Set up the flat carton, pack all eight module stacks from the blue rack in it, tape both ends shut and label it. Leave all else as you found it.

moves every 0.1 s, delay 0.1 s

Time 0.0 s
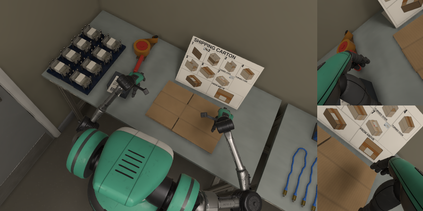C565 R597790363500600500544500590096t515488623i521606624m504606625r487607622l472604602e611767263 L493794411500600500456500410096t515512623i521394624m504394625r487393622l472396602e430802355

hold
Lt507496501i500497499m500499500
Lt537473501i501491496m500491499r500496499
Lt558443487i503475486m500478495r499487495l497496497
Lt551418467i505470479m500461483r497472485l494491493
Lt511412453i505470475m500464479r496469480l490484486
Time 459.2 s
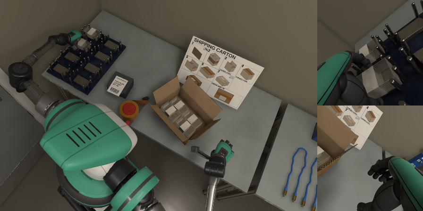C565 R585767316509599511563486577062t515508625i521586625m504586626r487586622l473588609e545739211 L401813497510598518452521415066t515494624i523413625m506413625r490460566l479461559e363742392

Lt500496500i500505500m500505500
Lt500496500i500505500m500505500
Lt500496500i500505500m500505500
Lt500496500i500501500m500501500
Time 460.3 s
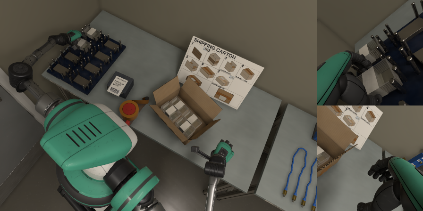C565 R585767316509599511563486577062t515508625i521586625m504586626r487586622l473588609e545739211 L401813497510598518452520415051t515486624i523420625m507420625r490460562l479461556e363742392

Lt501483498r500500497
L499496500r500499497l500500498
L499490500
L499483499
L500477499r500499498l500499499
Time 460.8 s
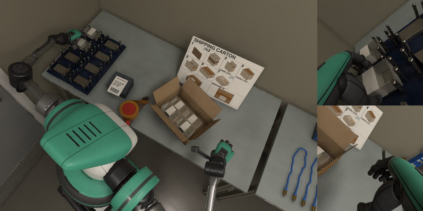C565 R585767317509599511563486577062t515508625i521586625m504586626r487586622l473588609e545739211 L401811497510598518452520415051t515487624i524421625m507421625r490459558l479460553e363742392

L501474498
L501472498500501500500
L510472493500502500500t501482497r499499499l500499499e495498493
L526473485500504500500
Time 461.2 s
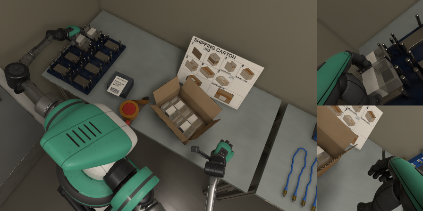C565 R585767316509599511563486577062t515508625i521586625m504586626r487586622l473588609e545739211 L401803497510598518452521415051t515487624i524421625m507421625r490458557l479459552e361740390

L538476479500504500500
L542479476500504500500
L542482476500503500500
L542484476500503500500
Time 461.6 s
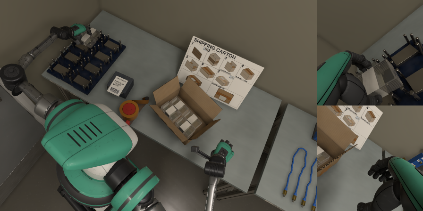C565 R585767316509599511563486577062t515508625i521586625m504586626r487586622l473588609e545740211 L414792489511598518447521418051t515487624i523421625m507421625r490458556l478458551e359737386

L541484476500503499500
L543484475
L544484475499502500500
L544486474499503500500
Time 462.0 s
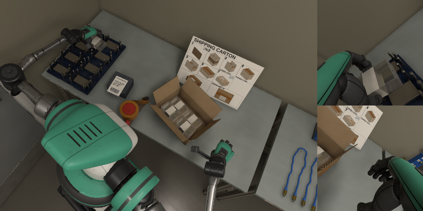C565 R585767316509599511563486577062t515508625i521586625m504586626r487586622l473588609e545740211 L429786480512598518445521419051t515487624i523421625m507421625r490458556l478458551e359735386

L543487474500503500500
L542488474500503500500
L541489474
L542490474499502499500
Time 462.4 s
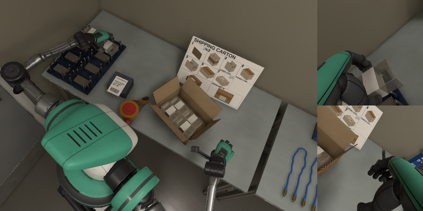C565 R585767316509599511563486577062t515508625i521586625m504586626r487586622l473588609e545740211 L450780468512598517441521422051t515487624i523421625m507421625r490458556l478458551e362736390

L543491474500503499500
L544491474500504500500
L544491474500503500500
L543492474500503500500
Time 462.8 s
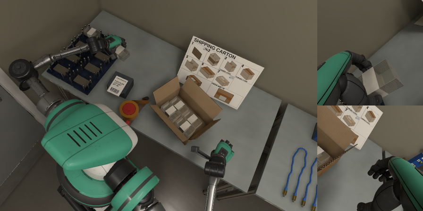C565 R584767316509599511563486577062t515508625i521586625m504586626r487586622l473588609e545740211 L467776457513598516439521424051t515487624i523421625m507421625r490458556l478458551e368741397

L542493474500503500500e529514523
L542494473500503500500
L544493473500503500500
L545495473500503500500
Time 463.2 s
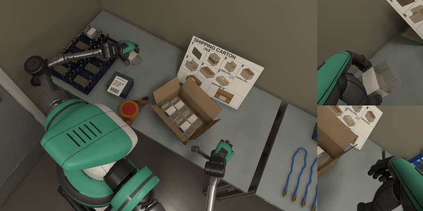C565 R585767316509599511563486577062t515508625i521586625m504586626r487586622l473588609e545739211 L485772446514598516436521426051t515487624i523421625m507421625r490458556l478458551e380748407

L545493475500503500500
L544494475500503500500e545508516
L534496479500503500500
L517498489
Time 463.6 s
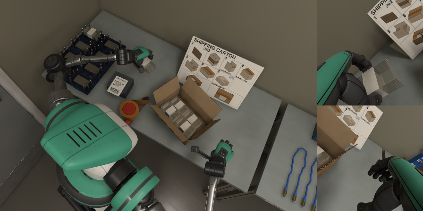C565 R585767317509599511563486577062t515508625i521586625m504586626r487586622l473588609e545739211 L504770436514598515433520429051t515487624i523421625m507421625r490458556l478458551e398753415

L504499497
hold
hold
L518498489500501500500
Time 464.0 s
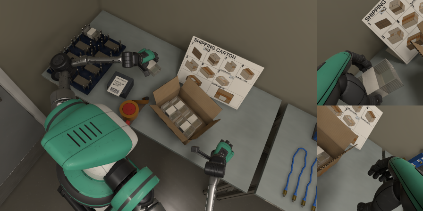C565 R584767316509599511563486577062t515508625i521586625m504586626r487586622l473588609e545739211 L508770433514598515432521430051t515487624i523421625m507421625r490458556l478458551e403754416

L536497478500502500500
L545497472500503500500
L543497473500504500500
L539498473e541499499
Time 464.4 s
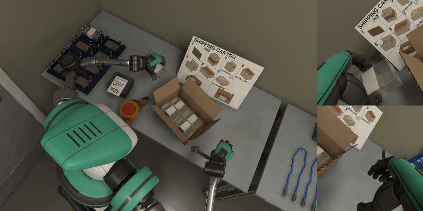C565 R585767316509599511563486577062t515508625i521586625m504586626r487586622l473588609e545739211 L520769426515598514430520432051t515487624i523421625m507421625r490458556l478458551e415755417

L535499473500502499500
L533501472
L532504471500501500500
L531506470
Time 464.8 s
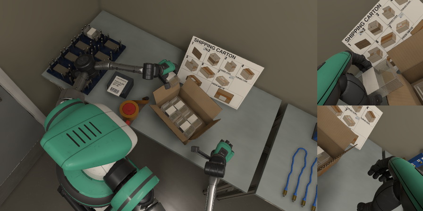C565 R584767316509599511563486577062t515508625i521586625m504586626r487586622l473588609e545739211 L535769415515598514428521434051t515487624i523421625m507421625r490458556l478458551e432755416

L529506470
L527507469501501499500e530499490
L526507469
L526508469500501499500
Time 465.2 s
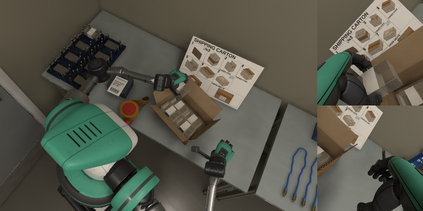C565 R585767316509599511563486577062t515508625i521586625m504586626r487586622l473588609e545739211 L547772402515598514427520435051t515487624i523421625m507421625r490458556l478458551e446756412

L526509469
L526511469500501500500
L525512469
L524515471500501500500e524501482
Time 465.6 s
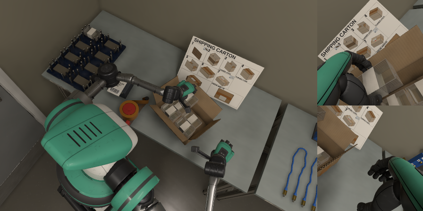C565 R585767316509599511563486577062t515508625i521586625m504586626r487586622l473588609e545739211 L558776389516598514426521436051t515487624i523421625m507421625r490458556l478458551e459757405

L522518475
L520522480
L517526484
L513528488500501499500
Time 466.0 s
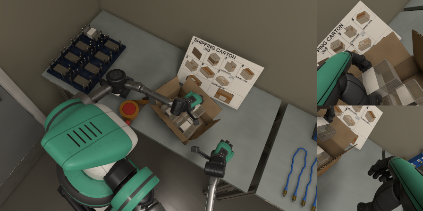C565 R585767316509599511563486577062t515508625i521586625m504586626r487586622l473588609e545739211 L567782379515598514426520436051t515487624i523421625m507421625r490458556l478458551e468758398

L509529492
L504530496
L501529498e498510498
L499525500
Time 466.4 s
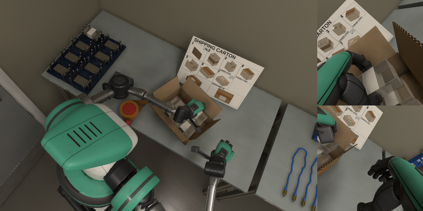C565 R585767316509599511563486577062t515508625i521586625m504586626r487586622l473588609e545739211 L572796375516598513425521437051t515487624i523421625m507421625r490458556l478458551e470764394

L498519500
L498517499
L500514500
L500511500
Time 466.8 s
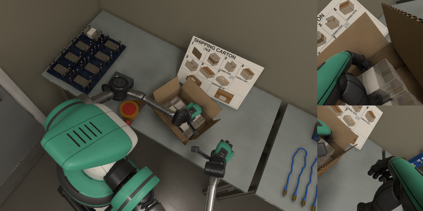C565 R585767316509599511563486577062t515508625i521586625m504586626r487586622l473588609e545739211 L572805375516598513425521437051t515487624i523421625m507421625r490458556l478458551e469767393

L500508500
L500504500
hold
hold
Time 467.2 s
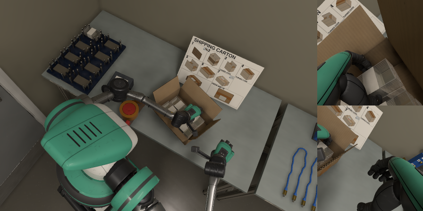C565 R585767316509599511563486577062t515508625i521586625m504586626r487586622l473588609e545739211 L572809375516598513425521437051t515487624i523421625m507421625r490458556l478458551e469769393

Lt501491499i500504499m499505499
Lt499500500i500501500m500501500
Lt500501500i500499500m500499500
Lt500501500i500498500m500498500
Lt500501500i500497500m500497500
Lt500502500i500497500m500497500
Lt500502500
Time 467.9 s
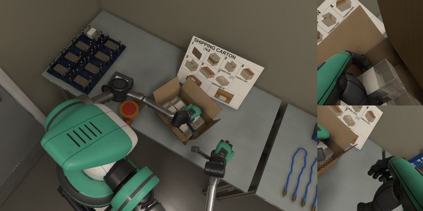C565 R585767316509599511563486577062t515508625i521586625m504586626r487586622l473588609e545739211 L572809375516598513425521437055t515489624i524419625m506419625r490458556l478458551e469769393

hold
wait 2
L499494500
L500487500
L500479501r500500501l500500501
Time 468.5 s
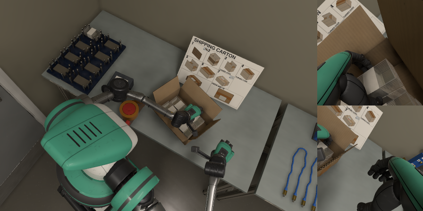C565 R585767316509599511563486577062t515508625i521586625m504586626r487586622l473588609e545739211 L572808375516598513425521437059t515491624i524417625m506417625r490458556l478458551e469769393

L500473500t500499500r500501502
L498466499r500502506l501502505e504483503
L495462499r500501504l500501503
L488461506l501503504
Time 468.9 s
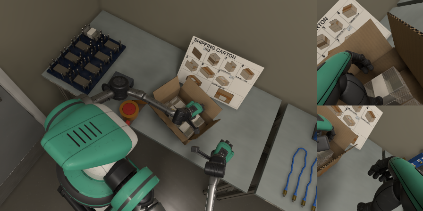C565 R585767316509599511563486577062t515508625i521586625m504586626r487586622l473588609e545739211 L572800375516598513425521437059t515491624i524417625m506417625r490459558l478459552e470764394

L482466513r500500502l501502503
L485478512
Lr500500502
Lr500500502l500500501
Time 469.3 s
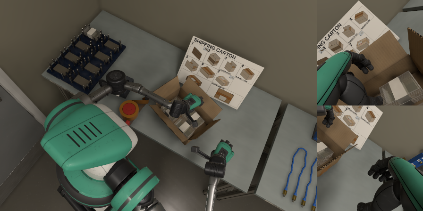C565 R584767316509599511563486577062t515508625i521586625m504586626r487586622l473588609e545739211 L566784378516598513425521437058t515490624i524417625m506417625r490460563l479462557e467759399

Lr500500502
Lr500500502l500499501
hold
L492495508500499500500t500505500i500494500m500494500l500499501
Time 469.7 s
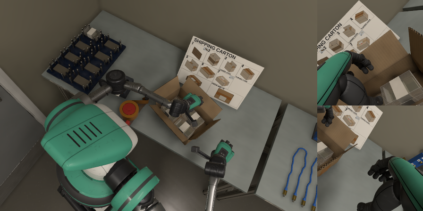C565 R585767316509599511563486577062t515508625i521586625m504586626r487586622l473588609e545739211 L566784378516598513425521437058t515490624i524417625m506417625r490460565l479462559e466759399

L479486520t500508500i500491500m500491500e482494516
L468480531500498500500
L464481537
L464486539
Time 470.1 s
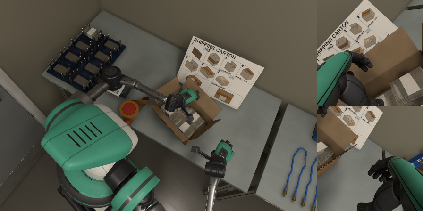C565 R585767316509599511563486577062t515508625i521586625m504586626r487586622l473588609e545739211 L559779385516598514426521436073t515497624i524409625m507409626r490460566l479461559e460758404

L466488539500499501500e461496520
L466490539500498501500
L465491539
L463495538500498500500
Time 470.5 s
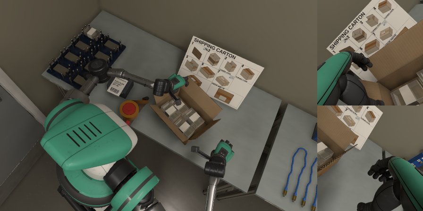C565 R585767316509599511563486577062t515508625i521586625m504586626r487586622l473588609e545739211 L546775399516598514427521435075t515498624i524408625m507408625r490460566l479461560e444757413

L462496538e455497510
L462498537500498501500
L463499537500497501500
L463501537500497500500
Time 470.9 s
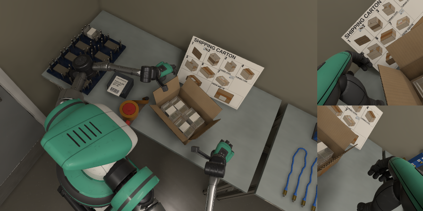C565 R584767316509599511563486577062t515508625i521586625m504586626r487586622l473588609e545739211 L529773417515598515429521433075t515498624i524408625m507408625r490460566l479461560e425756417

L461503537500497500500
L460504536499497500500
L460505536500497500500e457492493
L460506535500497501500
